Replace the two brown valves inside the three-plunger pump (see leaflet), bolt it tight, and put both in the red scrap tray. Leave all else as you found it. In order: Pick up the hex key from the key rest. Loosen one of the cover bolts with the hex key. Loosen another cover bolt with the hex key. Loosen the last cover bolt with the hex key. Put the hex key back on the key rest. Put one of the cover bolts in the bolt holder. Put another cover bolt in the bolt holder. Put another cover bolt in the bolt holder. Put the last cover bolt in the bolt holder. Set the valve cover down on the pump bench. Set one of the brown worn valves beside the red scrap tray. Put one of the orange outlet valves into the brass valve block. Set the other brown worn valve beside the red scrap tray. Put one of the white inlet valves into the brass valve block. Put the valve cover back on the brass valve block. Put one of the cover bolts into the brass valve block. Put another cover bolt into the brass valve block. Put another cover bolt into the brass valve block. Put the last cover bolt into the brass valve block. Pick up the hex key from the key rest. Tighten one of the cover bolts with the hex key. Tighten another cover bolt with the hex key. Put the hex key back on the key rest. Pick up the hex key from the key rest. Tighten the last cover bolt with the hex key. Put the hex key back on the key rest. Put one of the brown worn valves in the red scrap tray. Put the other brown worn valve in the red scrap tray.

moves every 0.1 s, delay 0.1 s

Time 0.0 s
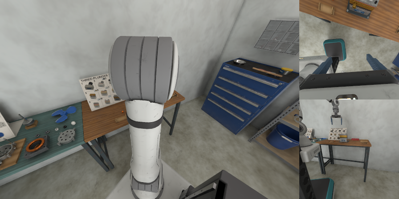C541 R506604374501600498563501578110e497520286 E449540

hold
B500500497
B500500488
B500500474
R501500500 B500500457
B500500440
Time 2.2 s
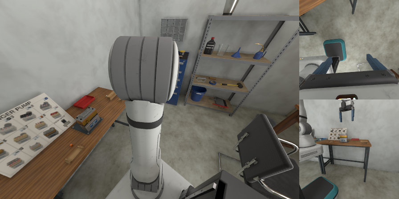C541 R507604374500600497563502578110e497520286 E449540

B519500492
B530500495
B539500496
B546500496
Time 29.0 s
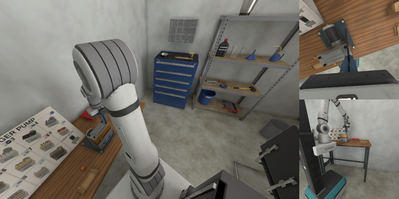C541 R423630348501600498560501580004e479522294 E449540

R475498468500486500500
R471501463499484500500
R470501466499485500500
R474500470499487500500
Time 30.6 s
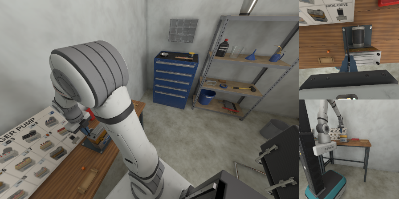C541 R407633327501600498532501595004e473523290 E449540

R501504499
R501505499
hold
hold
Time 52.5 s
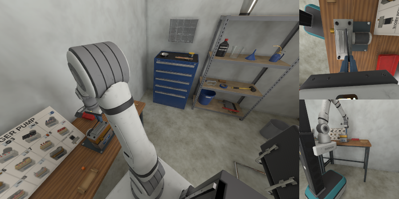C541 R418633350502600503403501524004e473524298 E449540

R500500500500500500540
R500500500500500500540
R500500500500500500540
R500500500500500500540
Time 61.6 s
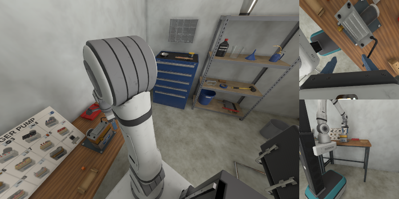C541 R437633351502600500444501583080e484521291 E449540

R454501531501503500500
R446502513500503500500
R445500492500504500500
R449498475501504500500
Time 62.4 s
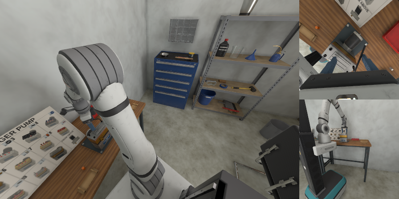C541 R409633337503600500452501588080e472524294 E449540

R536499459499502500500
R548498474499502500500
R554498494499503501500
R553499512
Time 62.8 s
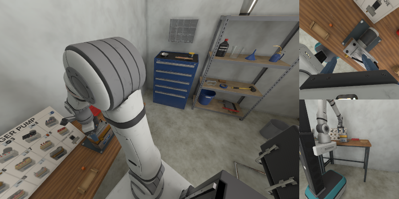C541 R425633326502600500455501589080e486520284 E449540

R545500532500502499500
R533500546500502499500
R512501555500502499500
R492501556500502499500
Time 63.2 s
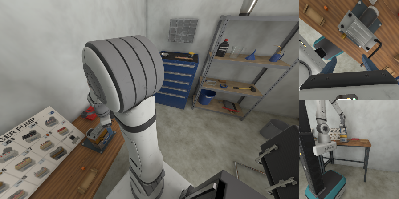C541 R439633342501600499458501591080e487520287 E449540

R470501549500502499500
R455500538
R446499519501501500500
R444499501501501500500
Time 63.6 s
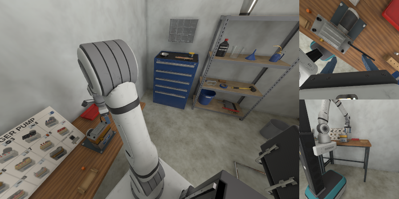C541 R423633357503600499459502591080e475524300 E449540

R450499481
R460499468500501501500
R476499460500501501500
R489499460
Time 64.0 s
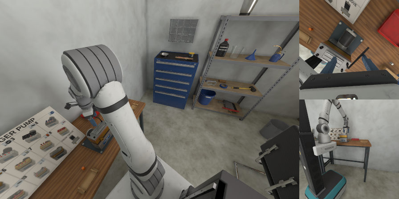C541 R407633346503600500461501592080e468526299 E449540

R499499467
R502500479
R501501499500500499500
R500501517500500498500
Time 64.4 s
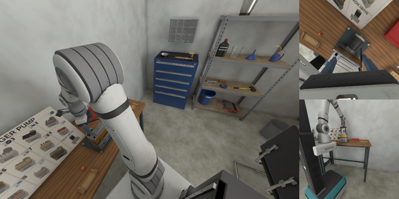C541 R406633339503600500461501592080e470524295 E449540

R510501527502500495500
R522499527503500492500
R526498523504500491500
R522498520504500491500
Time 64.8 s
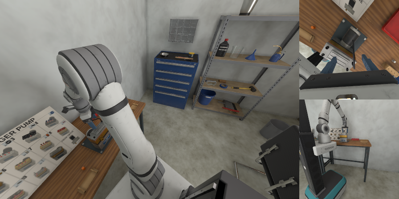C541 R414633349513599504461501592080e469525298 E449540

R513500512
hold
R502500500
hold
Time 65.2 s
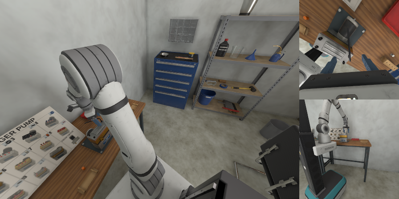C541 R416633351516599505461501592080e469526299 E449540

hold
R498500499502500493460
R497500499503500487460
R496501499503500486460
R498501499502500490460
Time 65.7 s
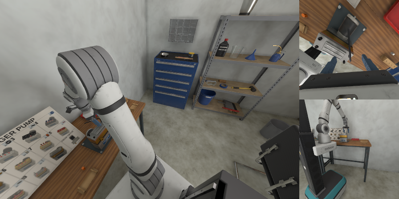C541 R415633350527596508461503592072e463528301 E449540

R500500499501500495460
R500500499500500498460
R500499500500500500460
R500499500500500500460
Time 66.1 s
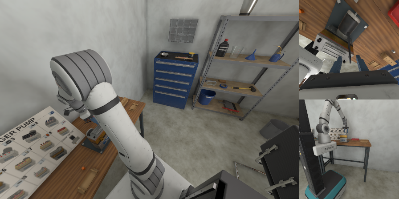C541 R415633350534594509462505592036e461529301 E449540

hold
hold
hold
hold
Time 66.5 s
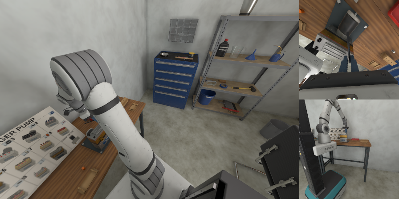C541 R415633350534594509462505592005e461529301 E449540

hold
R502499500498500506500
R503498500495499513500
R504497500494500517500
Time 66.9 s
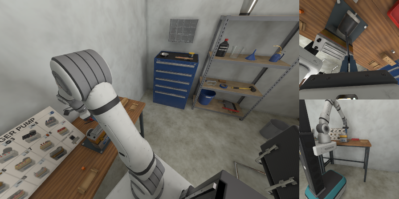C541 R415633350529596508461504592004e465527300 E449540

R503496500494500516500
R503493500495500514500
R503491498497499512500
R501490487499496507500
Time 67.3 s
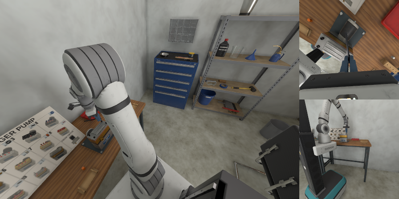C541 R416631350507600500460502592004e473524298 E449540

R500492475499493503500
R499494464500489500500
R500496458500488500500
R500498455500487500500
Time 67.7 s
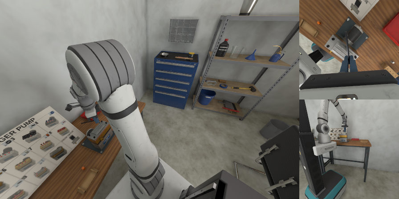C541 R417628340503600501450501587004e479522290 E449540

R500499456499487500500
R500500464499489500500
R500500473499492500500
R500500486
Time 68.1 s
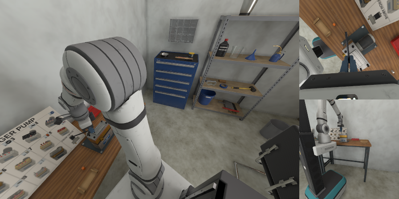C541 R417627323502600501436501577004e484520284 E449540

R500500495500498500500
hold
hold
hold
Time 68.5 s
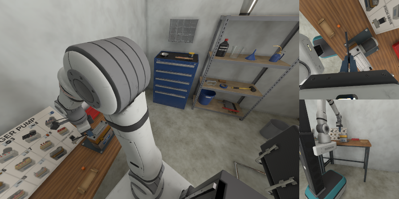C541 R417627322502600501434501575004e484520283 E449540

R499505501500500499500
R498510501500501498500
R498511501
R499508501
R500505500
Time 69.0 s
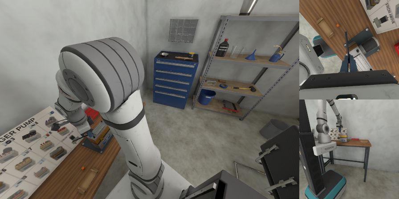C541 R416631322504600501435502576004e481521285 E449540

R500504500
R499504500
R500504500
hold
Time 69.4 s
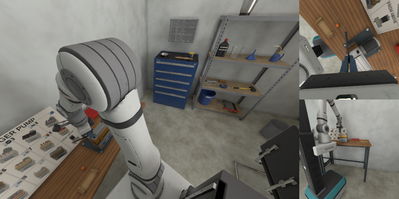C541 R416633322504600501435502576004e480521286 E449540

R500502500
R500500500500500500500
hold
hold
R500501500
R500502500
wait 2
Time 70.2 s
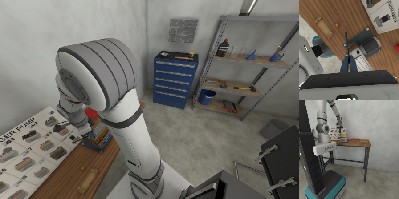C541 R416633322504600501435502576004e479521286 E449540

R500501500500494500500
R500501500500487500500
R501502500500481500500
R501502500500477500500
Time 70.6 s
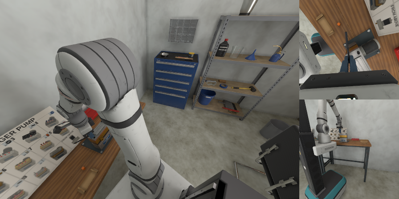C541 R416633322504600502425502566004e480521286 E449540

R501502500500473500500
R501502500500471500500
R501502500500473500500
R501503500500478500500
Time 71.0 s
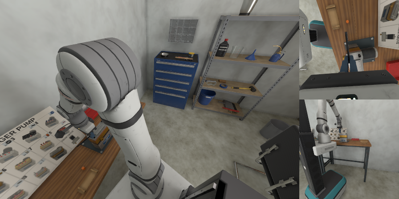C541 R417633322504600503406502534004e480521286 E449540

R501503500500487500500
hold
hold
R500500500
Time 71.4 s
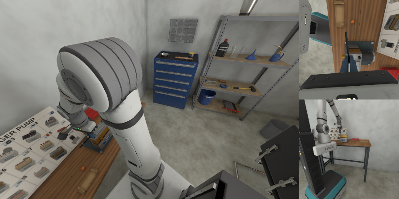C541 R417633322503600504403502524004e481521285 E449540

hold
hold
hold
R500500500500500500540
R500500500500500500540
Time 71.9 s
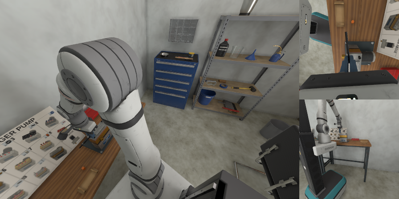C541 R417633322503600504403502524006e481521285 E449540

R500500500500500500540
R500500500500500500540
R500500500500500500540
R500500500500500500540
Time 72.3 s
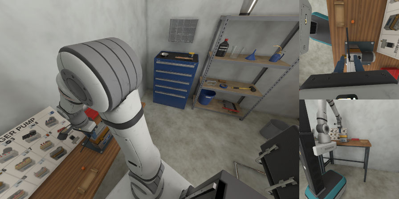C541 R417633322503600504403502524037e481521285 E449540

R500500500500500500538
hold
hold
hold
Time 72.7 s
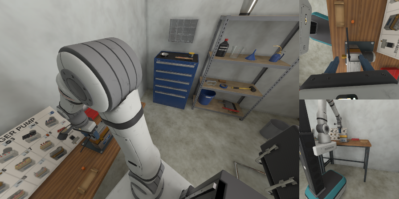C541 R417633322503600504403502524078e481521285 E449540

hold
hold
R503501491
R506501481499500501500
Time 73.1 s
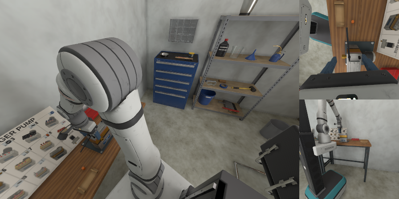C541 R418634321503600504403502524080e481521285 E449540

R510502471
R513502469498500501500
R512502472
R510500479
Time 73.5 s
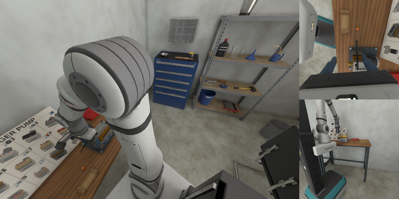C541 R422634310502600502403502523080e487520281 E449540

R512500487
R517500492
R524500497499501500500
R530500502500502500500
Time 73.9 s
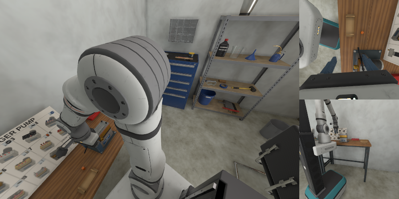C541 R429634306502600502403501524080e494519278 E449540

R536500513500503500500
R538499525500504500500
R530499538500505500500
R516500546500505499500
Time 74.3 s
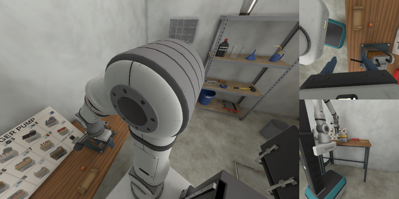C541 R442634315501600501404501529080e501519273 E449540

R497500549500506499500
R481499546500506499500
R464498534501507500500
R451498519501508500500
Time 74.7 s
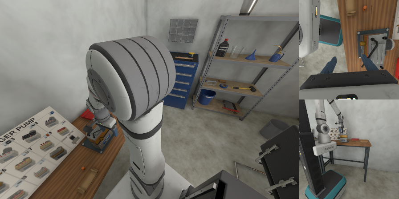C541 R437634332502600500407501537080e489520283 E449540

R445498499501508500500
R447498482501509500500
R456499463501510500500
R468500451500510501500
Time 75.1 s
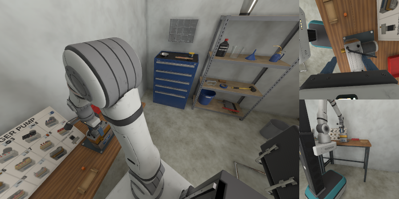C541 R416633326503600502413502549080e479521287 E449540

R487501445499510501500
R506502445499511501500
R525501453500512501500
R539500463500513500500
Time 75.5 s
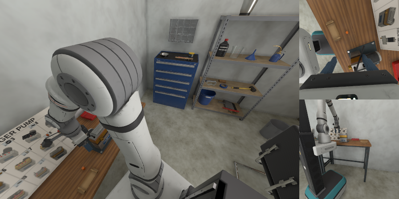C541 R418634304502600502422501563080e485520281 E449540

R547499481499513500500
R549499498499513500500
R543499518499514500500
R533499534500514500500
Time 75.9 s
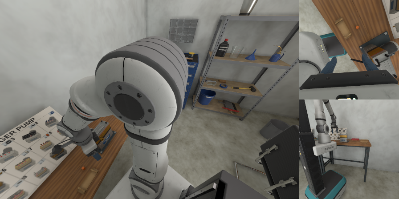C541 R436633305502600500436501577080e501519275 E449540

R516500545500514499500
R500501549500515499500
R480501545500516499500
R464500537501516500500
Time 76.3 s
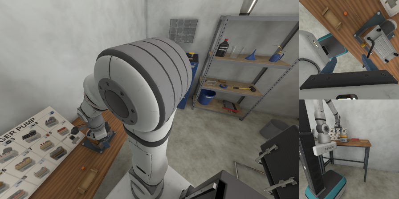C541 R435634321502600499451502587080e494519278 E449540

R450501521501515500500
R443502504501516500500
R443502484500517500500
R448500468500517500500
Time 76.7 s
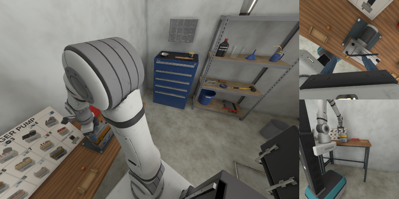C541 R414634324503600499472501596080e478521287 E449540

R462498455500517501500
R478497448500517501500
R500497448500517501500
R517498454499518500500
